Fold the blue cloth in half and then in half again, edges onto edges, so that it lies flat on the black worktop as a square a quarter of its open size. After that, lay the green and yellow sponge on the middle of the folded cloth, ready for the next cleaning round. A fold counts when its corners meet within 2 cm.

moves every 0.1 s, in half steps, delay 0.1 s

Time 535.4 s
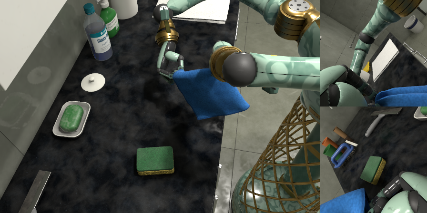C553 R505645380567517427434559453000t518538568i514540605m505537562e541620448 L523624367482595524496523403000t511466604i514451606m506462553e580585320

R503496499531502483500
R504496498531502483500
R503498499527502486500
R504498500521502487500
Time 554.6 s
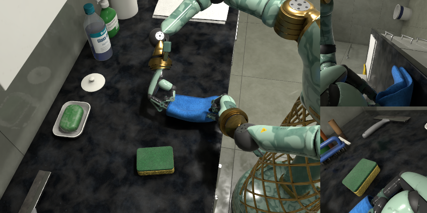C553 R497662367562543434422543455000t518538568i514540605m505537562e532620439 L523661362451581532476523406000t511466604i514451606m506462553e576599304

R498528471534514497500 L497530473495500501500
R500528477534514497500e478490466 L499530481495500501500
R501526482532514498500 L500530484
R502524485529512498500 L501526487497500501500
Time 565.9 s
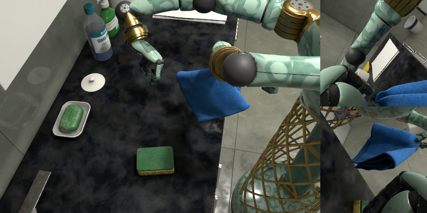C553 R483652384486585449579479442000t518538568i514540605m505537562e523616425 L523624367482596524496523403000t511466604i514451606m506462553e581584321

hold
hold
hold
hold
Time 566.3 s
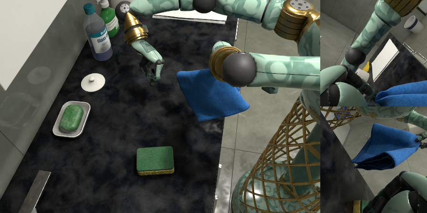C553 R483652384486585449579479442000t518538568i514540605m505537562e523616425 L523624367482596524496523403000t511466604i514451606m506462553e581584321

hold
R510498499504504498500
R512496500506510497500
R513492498510516494500
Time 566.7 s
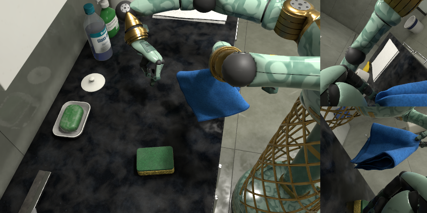C553 R484652384486586451577479440000t518538568i514540605m505537562e523616426 L523624367482596524496523403000t511466604i514451606m506462553e581584321

R513490498514522492500
R512490500517526491500
R512492500518530490500
R513492498519530488500e508502514
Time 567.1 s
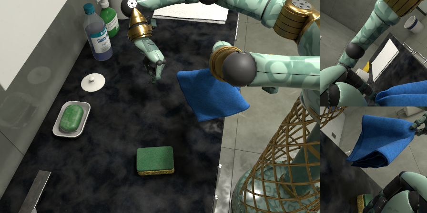C553 R485651385484592463565482426000t518538568i514540605m505537562e526614431 L523624367482596524496523403000t511466604i514451606m506462553e581584321

R512490500519530488500e506502510
R512490500518530490500e507494509
R510490499518530490500
R510490499519530488500
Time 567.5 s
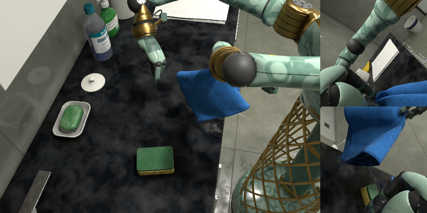C553 R486649385485597480545489411000t518538568i514540605m505537562e529613435 L523624367482596524496523403000t511466604i514451606m506462553e580584321

R512490500519530488500
R512492500518532490500
R510492499518532490500
R509492501517530487500
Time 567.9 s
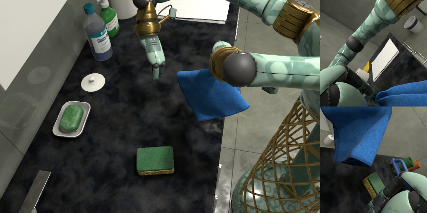C553 R488647386491600497522499402000t518538568i514540605m505537562e530612437 L523624367482596524496523403000t511466604i514451606m506462553e580584321

R507492500517530487500
R507494500517530487500
R507494500515532486500
R507496500513532486500
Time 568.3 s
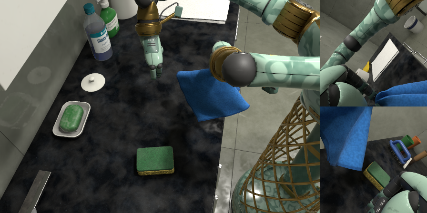C553 R489646387502599510500510401000t518538568i514540605m505537562e530609436 L523624367482596524496523403000t511466604i514451606m506462553e580584321

R507498500513532486500
R506498501513532486500
R504498500514532485500
R504498500512532484500
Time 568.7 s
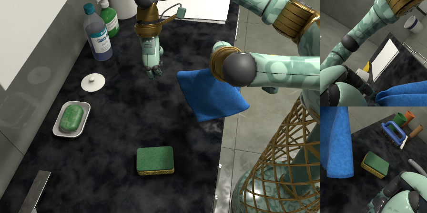C553 R490645387516597518477521405000t518538568i514540605m505537562e529607434 L523624367482596524496523403000t511466604i514451606m506462553e580584321

R504498500511530485500
R504498500512528488500
R504500500511524490500
R504500500507518492500e493504489
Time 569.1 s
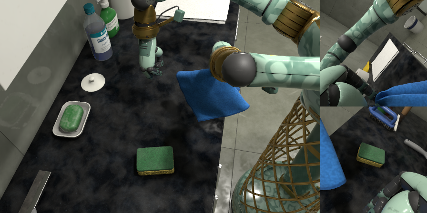C553 R490645387530593521460533414000t518538568i514540605m505537562e528605431 L523624367482596524496523403000t511466604i514451606m506462553e580584321

R504498500503512495500
hold
hold
hold
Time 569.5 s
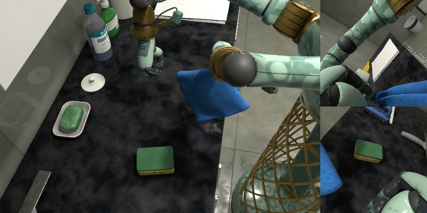C553 R490645387535591521455536418000t518538568i514540605m505537562e527605430 L523624367482596524496523403000t511466604i514451606m506462553e580584321

hold
hold
R503500499
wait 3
R504498500501504498500
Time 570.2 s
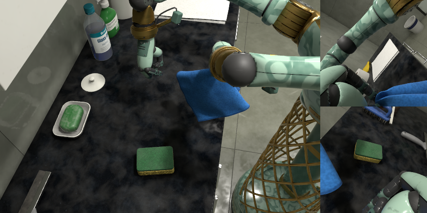C553 R490645387535591521455536418000t518538568i514540605m505537562e527605430 L523624367482596524496523403000t511466604i514451606m506462553e580584321

R504498500500506496500
R504500500498512492500
R503500502495518488500
R505500503496524484500
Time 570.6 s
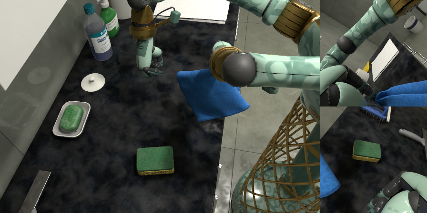C553 R490645387541590517451537421000t518538568i514540605m505537562e527605429 L523624367482596524496523403000t511466604i514451606m506462553e580584321

R505502503495526481500
R505500503496528479500
R504500505496528479500
R505500503496528479500
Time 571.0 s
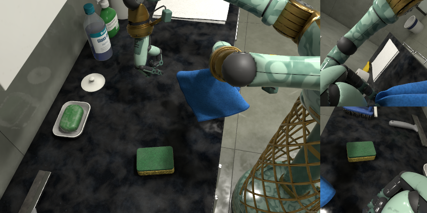C553 R490645388556583505442543431000t518538568i514540605m505537562e527606429 L523624367482596524496523403000t511466604i514451606m506462553e580584321

R505500503496528479500
R505502503495530481500
R507502504495530481500
R507500504495528481500
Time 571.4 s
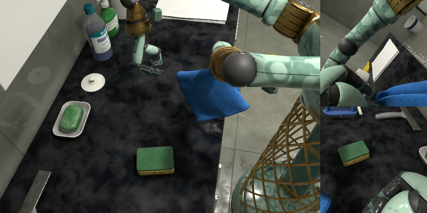C553 R491645388567573488435550442000t518538568i514540605m505537562e526607429 L523624367482596524496523403000t511466604i514451606m506462553e581584321

R507500504496528479500
R507502504494528478500
R507502504493528480500
R507500504495528481500
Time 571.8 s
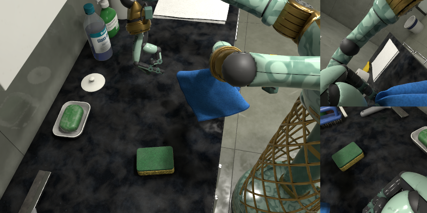C553 R491645389574561470433559454000t518538568i514540605m505537562e527608431 L523624367482596524496523403000t511466604i514451606m506462553e581584321

R508500502496528479500
R510500503496530479500
R510502503496530479500
R510502503496528479500
